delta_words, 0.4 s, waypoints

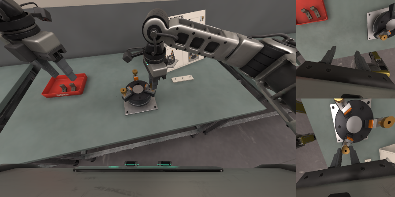R 20 309 291, 0 100 1, -32 -1 95, 24. L -277 219 247, 0 100 0, 97 0 -24, 60. Base. Head 0 55. Camera 1308, 0 82 57, 100 0 0

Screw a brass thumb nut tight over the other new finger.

R cw 2 open 14 L right 0 B500500500
